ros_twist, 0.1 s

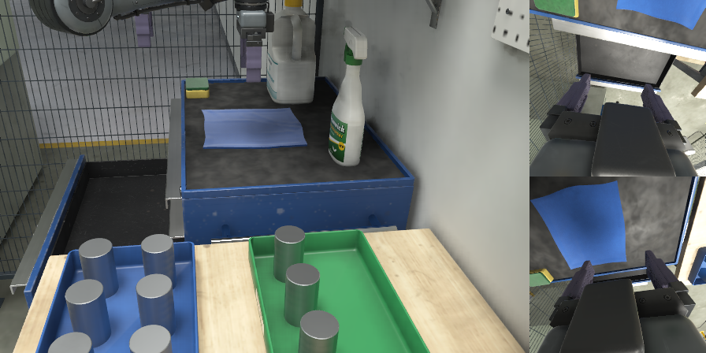R 462 28 1136, 0 0 -100, 0 -100 0, 94. L 237 216 1164, 0 0 -100, 0 -100 0, 94. Camera 337 -972 1430, 14 87 -48, 99 -15 2

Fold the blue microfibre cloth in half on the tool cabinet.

right_twist: {linear: {x: 0.000, y: 0.000, z: 0.000}, angular: {x: 0.00, y: 0.00, z: 0.00}}
right_gripper: {position: 0.094}
left_twist: {linear: {x: 0.001, y: 0.000, z: 0.001}, angular: {x: 0.00, y: -0.01, z: 0.00}}
left_gripper: {position: 0.094}
